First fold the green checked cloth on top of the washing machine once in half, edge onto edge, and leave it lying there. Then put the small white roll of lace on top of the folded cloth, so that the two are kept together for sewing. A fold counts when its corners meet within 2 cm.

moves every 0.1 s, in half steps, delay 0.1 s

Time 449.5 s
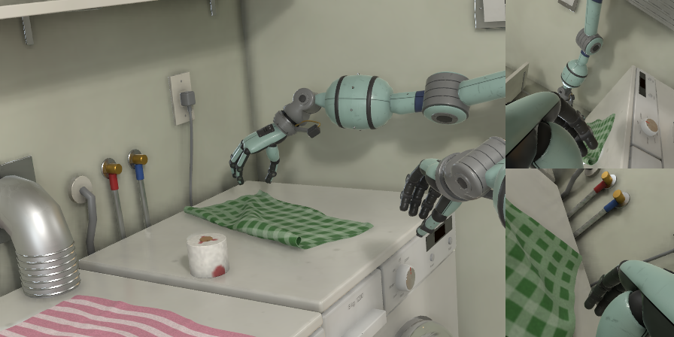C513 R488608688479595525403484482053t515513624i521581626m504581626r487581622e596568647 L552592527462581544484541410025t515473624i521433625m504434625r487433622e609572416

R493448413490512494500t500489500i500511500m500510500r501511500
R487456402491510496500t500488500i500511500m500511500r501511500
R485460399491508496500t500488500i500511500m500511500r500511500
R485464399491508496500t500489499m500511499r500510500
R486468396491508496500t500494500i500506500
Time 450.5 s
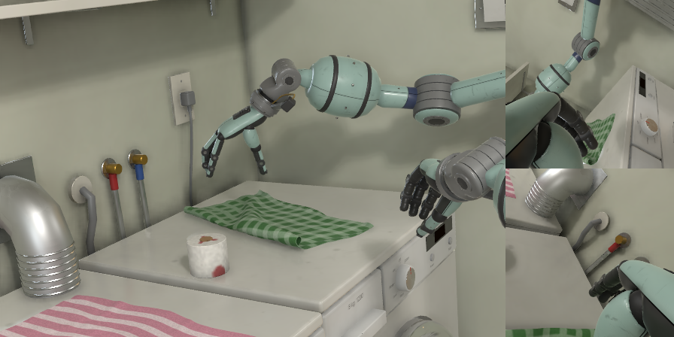C513 R479592636492599512400492499096t515491624i521602625m504603625r488602622e589568641 L552592527462581544484541410025t515473624i521433625m504434625r487433622e609572416

R486496391491506496500
R486500391491506496500
R486500391494506497500
R487500393494506497500
R487502393494506497500
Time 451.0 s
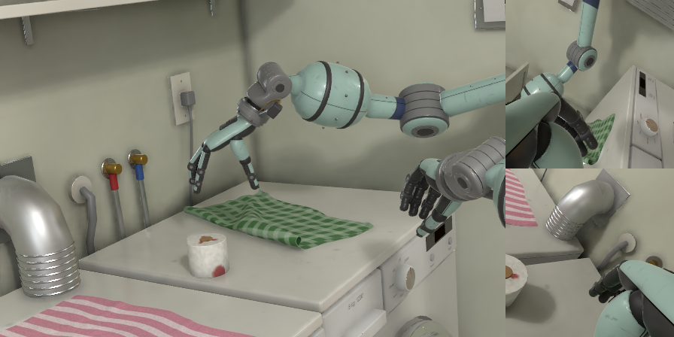C513 R474592607496600506400496505096t515491624i521602625m504603625r488602622e579569627 L552592527462581544484541410025t515473624i521433625m504434625r487433622e609572416

R487504393494506497500
R488504395494506497500
R490506403494504497500
R492506420495504498500
R497504454
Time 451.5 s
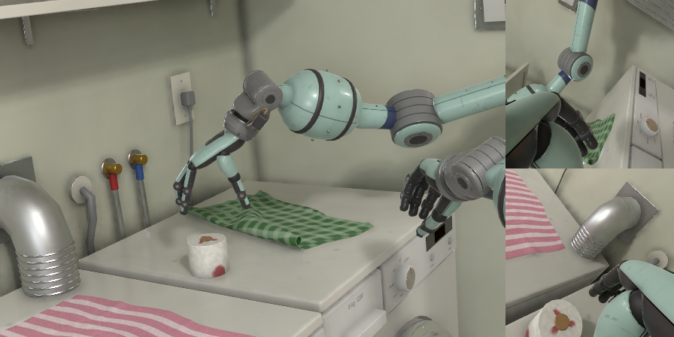C513 R470594580500600501401500510096t515491624i521602625m504603625r488602622e571569609 L552592527462581544484541410025t515473624i521433625m504434625r487433622e609572416

R502500483
hold
hold
hold
hold
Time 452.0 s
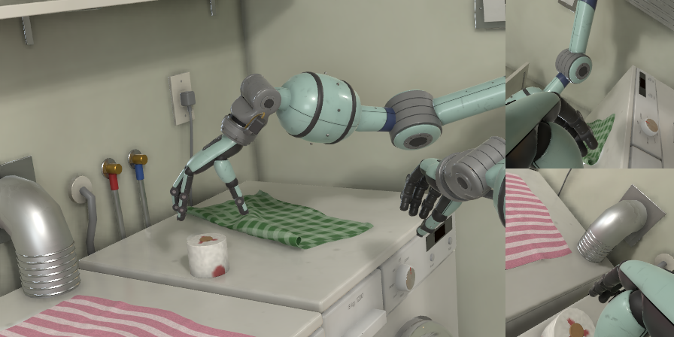C513 R469594576500600500401500511096t515491624i521602625m504603625r488602622e569569605 L552592527462581544484541410025t515473624i521433625m504434625r487433622e609572416

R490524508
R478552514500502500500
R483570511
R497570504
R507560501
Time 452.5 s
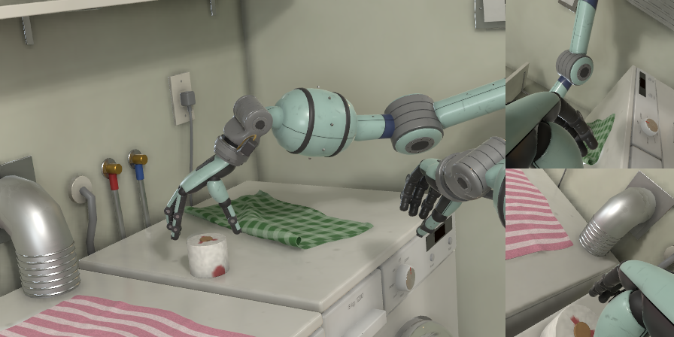C513 R465605578500600500401500512096t515491624i521602625m504603625r488602622e569570602 L552592527462581544484541410025t515473624i521433625m504434625r487433622e609572416

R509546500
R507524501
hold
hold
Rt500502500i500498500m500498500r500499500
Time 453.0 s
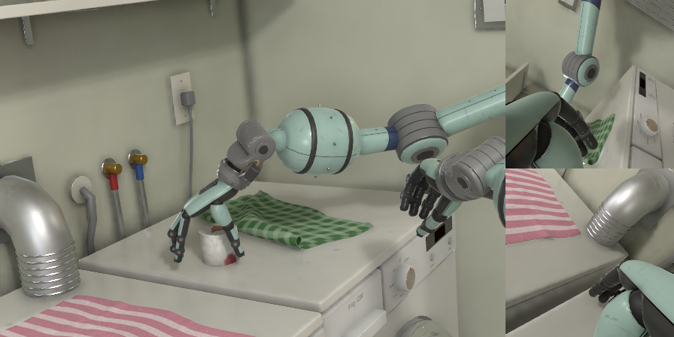C513 R465614578500600500401500512096t515491624i521602625m504603625r488602622e570575601 L552592527462581544484541410025t515473624i521433625m504434625r487433622e609572416

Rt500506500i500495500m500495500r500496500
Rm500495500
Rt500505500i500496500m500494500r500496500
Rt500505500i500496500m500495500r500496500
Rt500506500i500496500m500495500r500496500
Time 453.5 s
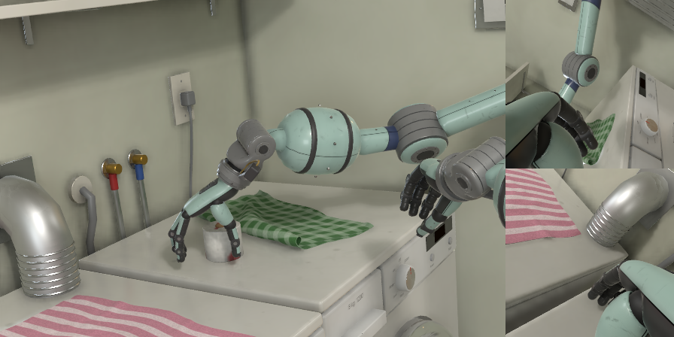C513 R465614578500600500401500512083t515498624i521596626m504596625r488598622e570575601 L552592527462581544484541410025t515473624i521433625m504434625r487433622e609572416

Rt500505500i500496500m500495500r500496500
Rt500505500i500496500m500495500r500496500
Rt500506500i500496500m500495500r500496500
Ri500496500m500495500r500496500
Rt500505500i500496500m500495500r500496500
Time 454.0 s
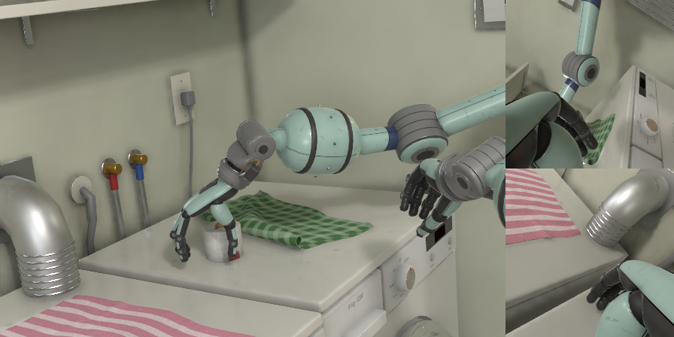C513 R465614578500600500401500512068t515506624i521590626m504589625r488592622e570575601 L552592527462581544484541410025t515473624i521433625m504434625r487433622e609572416

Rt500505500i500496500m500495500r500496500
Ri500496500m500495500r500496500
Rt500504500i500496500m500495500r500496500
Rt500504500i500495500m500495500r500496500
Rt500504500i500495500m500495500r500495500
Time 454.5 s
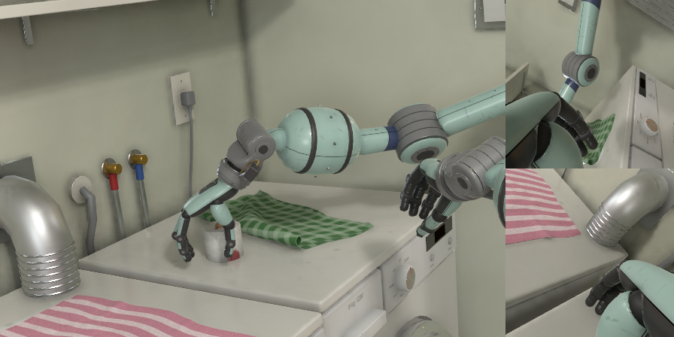C513 R465614578500600500401500512055t515512624i521583626m504581625r488586622e570575601 L552592527462581544484541410025t515473624i521433625m504434625r487433622e609572416

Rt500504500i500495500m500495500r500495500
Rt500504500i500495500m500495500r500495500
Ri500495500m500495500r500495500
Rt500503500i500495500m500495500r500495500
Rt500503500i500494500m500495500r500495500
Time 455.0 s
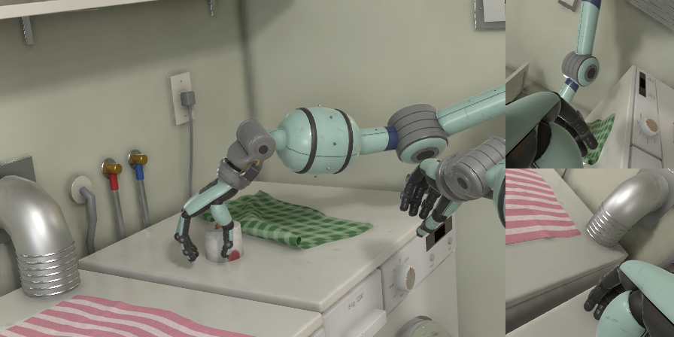C513 R465614578500600500401500512042t515518624i521576626m504573625r488578622e570575601 L552592527462581544484541410025t515473624i521434625m504434625r487433622e609572416

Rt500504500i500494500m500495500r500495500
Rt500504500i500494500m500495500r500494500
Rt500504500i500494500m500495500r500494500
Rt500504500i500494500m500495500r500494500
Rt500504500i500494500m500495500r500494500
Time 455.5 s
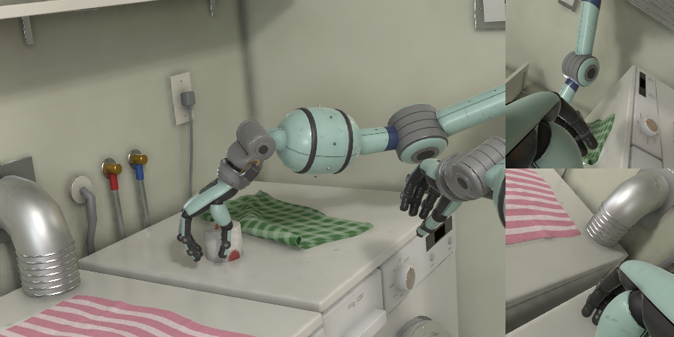C513 R465614578500600500401500512028t515523624i521567626m504566625r488570622e570575601 L552592527462581544484541410025t515473624i521433625m504434625r487433622e609572416

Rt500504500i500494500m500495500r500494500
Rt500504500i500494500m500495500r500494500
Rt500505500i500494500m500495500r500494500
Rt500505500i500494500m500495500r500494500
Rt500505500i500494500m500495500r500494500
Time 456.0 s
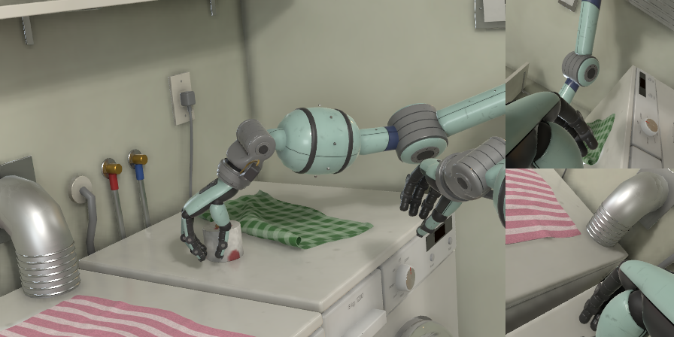C513 R465614578500600500401500512014t515529624i521558626m504558625r488560622e570575601 L552592527462581544484541410025t515473624i521433625m504434625r487433622e609572416

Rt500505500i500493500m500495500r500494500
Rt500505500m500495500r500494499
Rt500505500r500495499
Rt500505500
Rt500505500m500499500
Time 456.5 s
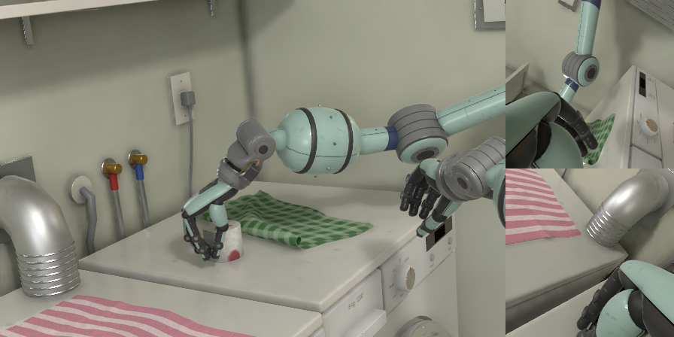C513 R465614578500600500401500512000t515536624i521550626m504551625r488552621e570575601 L552592527462581544484541410025t515473624i521433625m504434625r487433622e609572416

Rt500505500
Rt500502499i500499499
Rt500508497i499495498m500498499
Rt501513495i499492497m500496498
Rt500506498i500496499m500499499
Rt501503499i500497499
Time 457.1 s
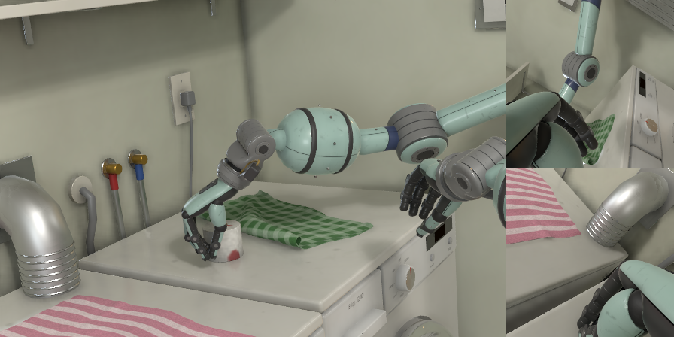C513 R465614578500600500401500512000t515542624i521551626m504549625r488551621e570575601 L552592527462581544484541410025t515473624i521433625m504434625r487433622e609572416

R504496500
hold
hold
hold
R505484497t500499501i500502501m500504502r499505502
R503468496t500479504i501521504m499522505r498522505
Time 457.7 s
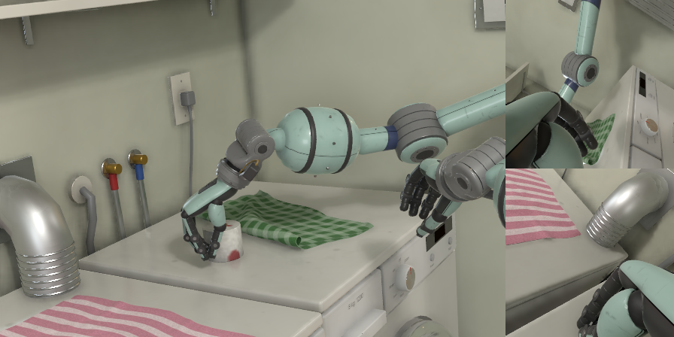C513 R465614578500600500401500512000t515541624i521551626m504550625r488551621e570575601 L552592527462581544484541410025t515473624i521433625m504434625r487433622e609572416

R503456496t500461502i502542502m500542503r499543503
R506454503t500454498i499543499m500542500r500544499e483464477
R510454510500502500500r502530496e486466487
R516456521500506500500t500483497i499517496m500517497r501515496
R520462528500506500500i500511497m500509498
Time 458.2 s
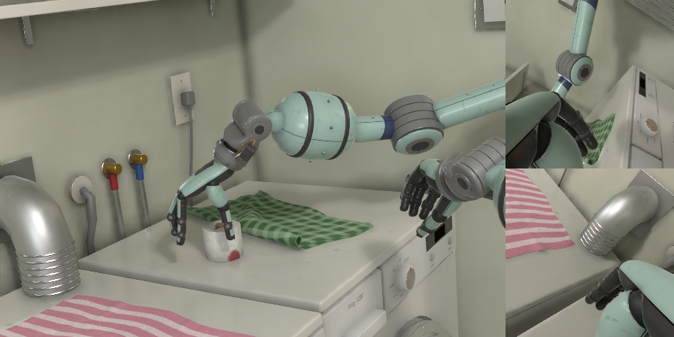C513 R465604578500600500401500513081t515497625i521592628m504594627r487598623e569570602 L552592527462581544484541410025t515473624i521433625m504434625r487433622e609572416

R523470533500506500500
R524480539500506500500
R523484542498506501500
R523490542497506499500
R523494542499506498500
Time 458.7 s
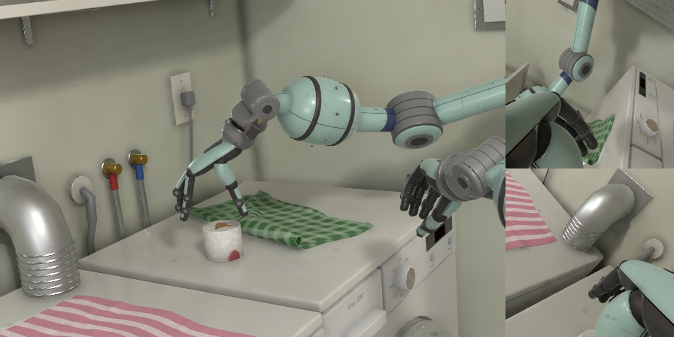C513 R469597587499600500402499518096t515491624i521599626m504603626r487604622e571570610 L552592527462581544484541410025t515473624i521433625m504434625r487433622e609572416

R521496539500506500500
R518496533500504500500
R513498520
R508498507
hold
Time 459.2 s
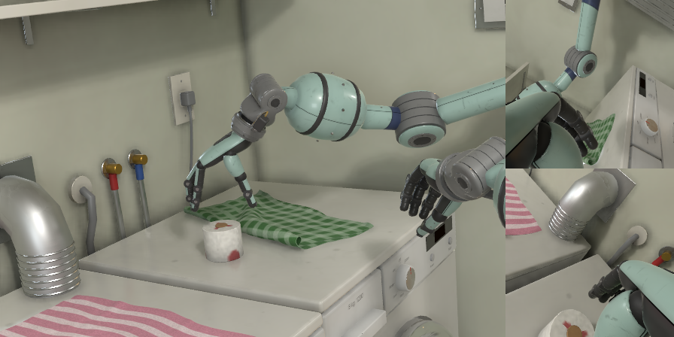C513 R473596595500600500402500522096t515491624i521599626m504603626r487604622e574571617 L552592527462581544484541410025t515473624i521433625m504434625r487433622e609572416

hold
hold
hold
R496538502
R489576501
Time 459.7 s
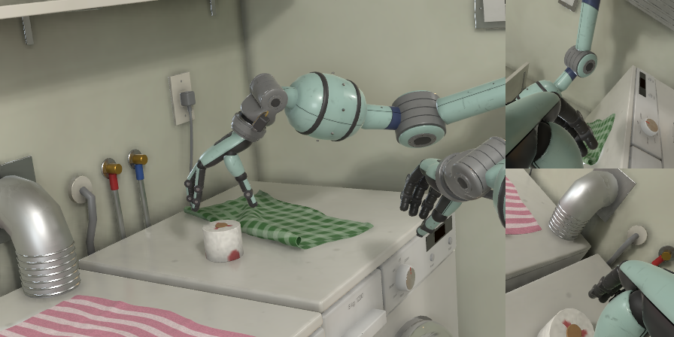C513 R473599596500600500402500522096t515491624i521599626m504603625r487604621e575572617 L552592527462581544484541410025t515473624i521433625m504434625r487433622e609572416

R494586501
R502566499
R505538502
hold
hold
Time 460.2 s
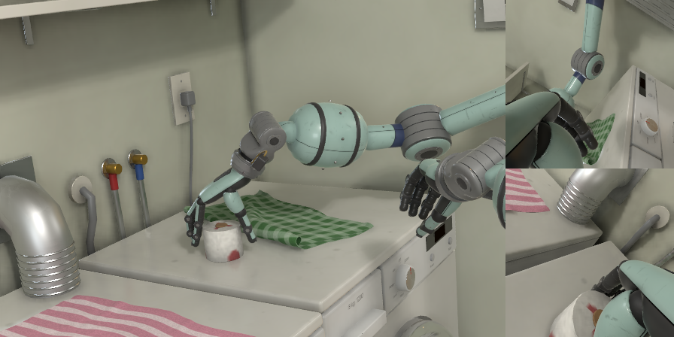C513 R471614596500600500402500522096t515491624i521599626m504603625r487604621e576578615 L552592527462581544484541410025t515473624i521433625m504434625r487433622e609572416

hold
R504498500t500503501i500503499m500499500r500498500
Rt500506501i500500499m500496500r500495500
Ri500500499m500495500r500495500
Rr500495500
Rt500502500m500495500r500495500
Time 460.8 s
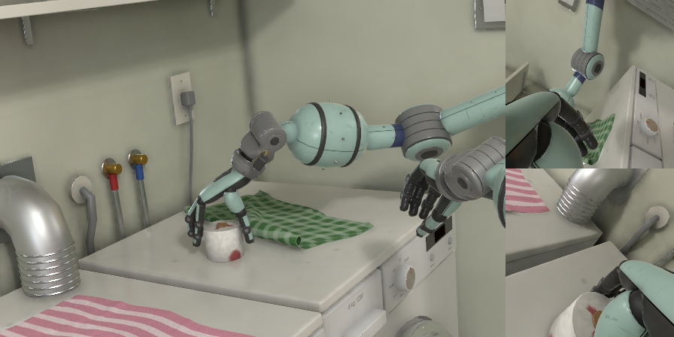C513 R471614596500600500402500522086t515496625i521596627m504599625r488599621e576578615 L552592527462581544484541410025t515473624i521433625m504434625r487433622e609572416

Rt500503499m500495500r500495500
Ri500508498m500495500r500495500
Rt500503500m500495500r500495500
Rt500505500m500495500r500495500
Rt500506500m500495500r500495500
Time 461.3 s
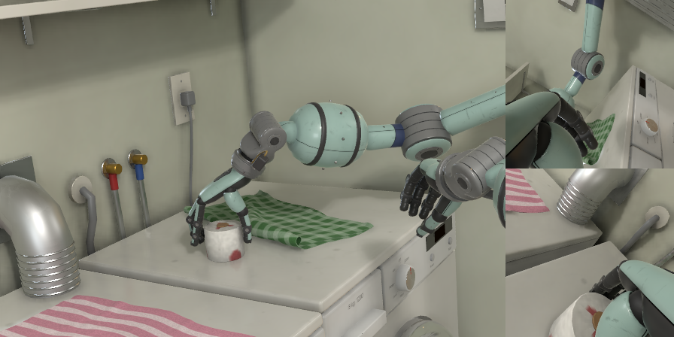C513 R471614596500600500402500522082t515500624i521602625m504592625r488591621e576578615 L552592527462581544484541410025t515473624i521433625m504434625r487433622e609572416

Rt500504500m500495500r500495500
Rt500504500m500495500r500495500
Rt500499500m500499500r500495500
Rt500507500i500497501m500499500r500505500
Rt500514500i500493502m500497500
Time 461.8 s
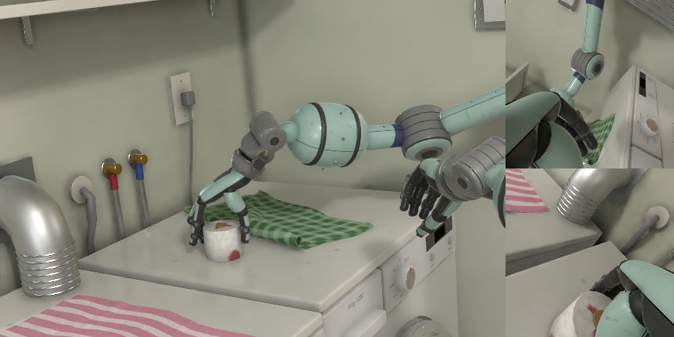C513 R471614596500600500402500522076t515505624i521603625m504588626r488585621e576578615 L552592527462581544484541410025t515473624i521433625m504434625r487433622e609572416

Rt501519499i500491502m500495499
Rt500515499i500493502m500493499
Rt500515499i500494501m501489499r500499500
Rt500515499m501488499r500498500
hold
Rt500516499i500498501
R504494500
R506476503
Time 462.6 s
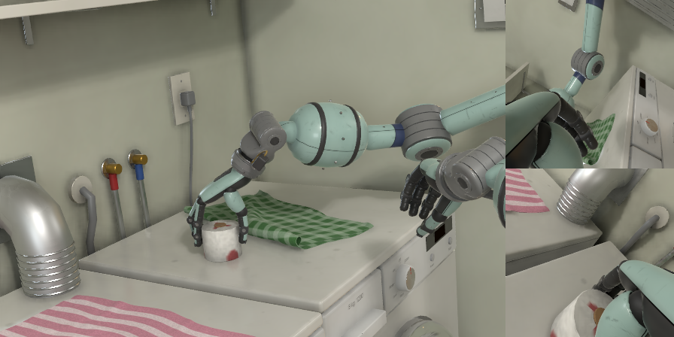C513 R471613596500600500402500522068t516509625i521595627m504589625r488589621e576578615 L552592527462581544484541410025t515473624i521433625m504434625r487433622e609572416

R512454509
R523440526500504500500e493472508
R535440543500510500500
R544454560498520501500
R554472569498530501500
